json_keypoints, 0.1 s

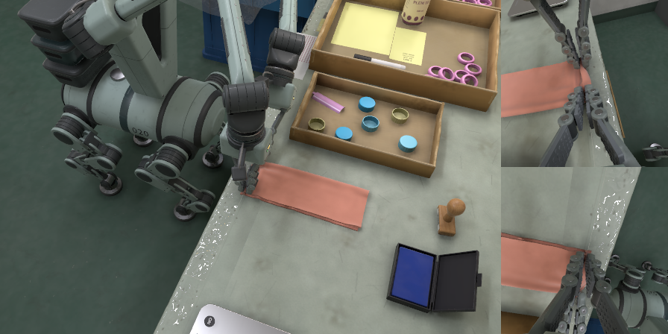R 544 -415 771, 0 0 -100, -100 0 0, 5. L 543 -337 773, 3 -75 -66, -100 -4 0, 4. Camera 724 -878 1500, -21 56 -80, 94 35 0
{"right": {"points": [543.6, -414.4, 891.5, 556.0, -414.7, 771.5, 531.4, -414.7, 771.5]}, "left": {"points": [539.3, -246.5, 852.2, 530.7, -337.0, 772.8, 555.0, -336.0, 772.8]}}

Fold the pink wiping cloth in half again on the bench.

{"right": {"points": [529.6, -415.7, 895.5, 539.2, -415.9, 775.4, 519.2, -415.9, 775.5]}, "left": {"points": [526.1, -247.1, 856.0, 518.9, -336.8, 775.9, 538.9, -336.1, 775.8]}}
